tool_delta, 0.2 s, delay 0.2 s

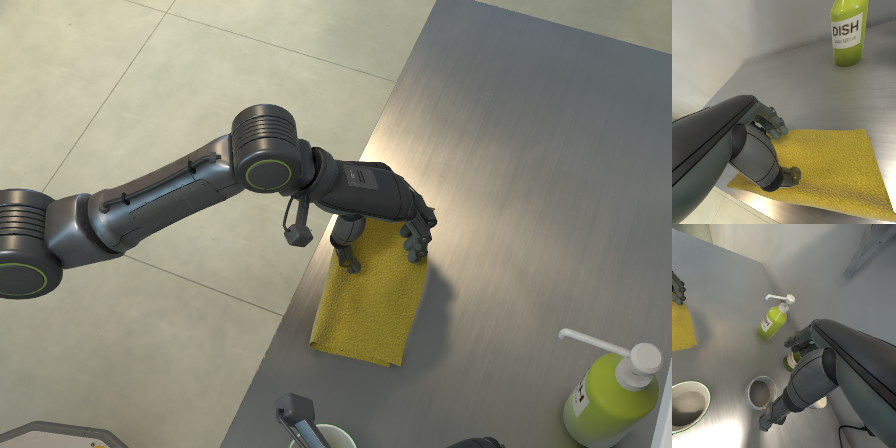R 73 745 135, 0 100 0, 93 0 38, 114, tips 18 -13 147, 25 124 148, 5 125 149, -15 125 145, -33 123 122. L 30 928 474, 8 98 -17, -97 3 -23, 60, tips 18 -17 148, 25 -95 149, 5 -95 149, -15 -95 145, -33 -97 130. Camera 965, -3 87 49, 100 3 0

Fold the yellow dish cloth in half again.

R500500500500500500500 L499503518499501500501t500500500i500500500m500500500r500500500l500499500
